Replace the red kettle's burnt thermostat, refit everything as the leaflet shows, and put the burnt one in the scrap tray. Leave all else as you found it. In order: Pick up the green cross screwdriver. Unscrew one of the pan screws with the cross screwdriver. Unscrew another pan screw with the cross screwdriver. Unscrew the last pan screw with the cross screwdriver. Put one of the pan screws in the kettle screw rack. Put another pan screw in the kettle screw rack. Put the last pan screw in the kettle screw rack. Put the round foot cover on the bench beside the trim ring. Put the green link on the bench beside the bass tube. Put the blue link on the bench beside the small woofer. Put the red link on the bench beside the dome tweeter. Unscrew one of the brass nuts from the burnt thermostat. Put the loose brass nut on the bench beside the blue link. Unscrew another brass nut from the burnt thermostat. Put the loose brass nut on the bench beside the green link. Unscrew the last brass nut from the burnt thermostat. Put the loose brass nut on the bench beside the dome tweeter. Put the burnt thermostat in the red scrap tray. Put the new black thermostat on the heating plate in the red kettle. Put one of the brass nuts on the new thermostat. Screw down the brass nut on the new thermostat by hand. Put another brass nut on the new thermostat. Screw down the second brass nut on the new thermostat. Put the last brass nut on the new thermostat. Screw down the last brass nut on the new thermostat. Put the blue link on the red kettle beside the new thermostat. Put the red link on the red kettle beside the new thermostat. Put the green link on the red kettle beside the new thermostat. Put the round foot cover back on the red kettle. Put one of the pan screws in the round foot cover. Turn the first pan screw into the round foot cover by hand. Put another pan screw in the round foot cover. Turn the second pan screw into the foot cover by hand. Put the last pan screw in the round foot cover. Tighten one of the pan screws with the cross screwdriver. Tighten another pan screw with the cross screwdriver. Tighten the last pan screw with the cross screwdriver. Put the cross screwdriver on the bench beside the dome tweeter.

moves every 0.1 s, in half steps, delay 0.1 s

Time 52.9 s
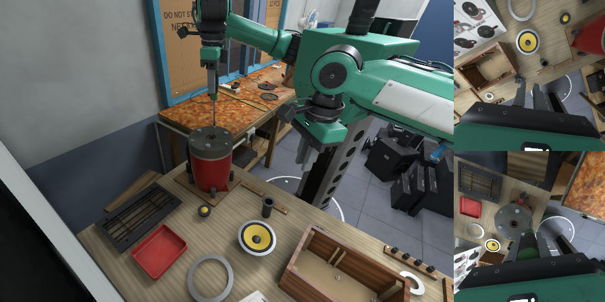C537 R497558409500600501495499600029e490518500 L553576342500600500474500597016e635537300

R503504500499392498500e495522494
R504504502499392498500
R507506502500390500500
R507506502500392500500e495522494
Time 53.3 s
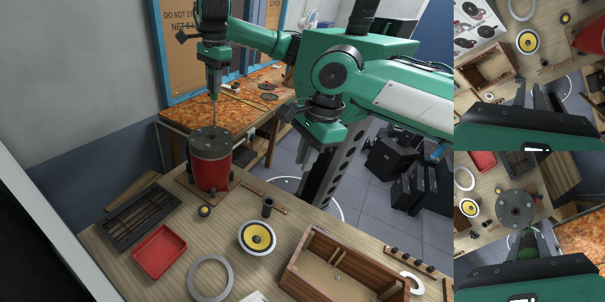C537 R497558408499600500424499565029e489522499 L553575342500600500474500597016e635537300

R504506502500400497500
R502506503500438497500
hold
hold
